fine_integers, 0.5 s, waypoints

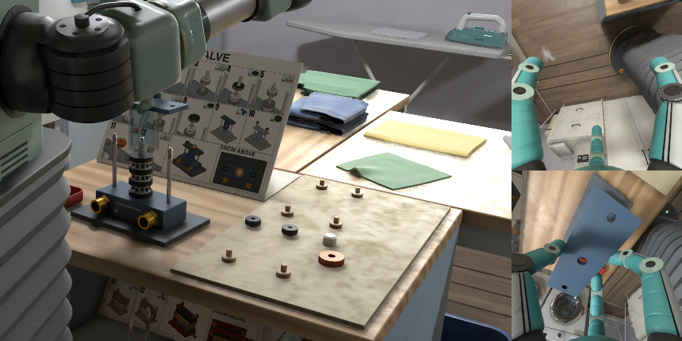R 497 -136 1091, 4 2 -100, -93 36 -3, 52, tips 0 -53 146, 19 14 145, -22 13 145. L 360 276 1176, 0 0 -100, 0 -100 0, 142, tips 0 82 147, 71 -41 147, -71 -41 147. Base. Camera -762 -519 1429, 94 12 -33, 15 -99 7
49739,-13589,109076,-17543,25500,-117,5187,0,-5273,14630,1933,1368,14452,-2204,1260,14486,35993,27565,117573,31403,3,-31,14210,0,8201,14657,7109,-4105,14653,-7110,-4104,14652,0,0,0

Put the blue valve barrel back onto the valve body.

49734,-13591,108132,-17544,25480,-132,3670,0,-2798,14320,1557,-335,13953,-2147,-26,14210,35986,27557,117578,31401,3,-35,14210,0,8202,14656,7110,-4106,14652,-7111,-4104,14652,6,17,3
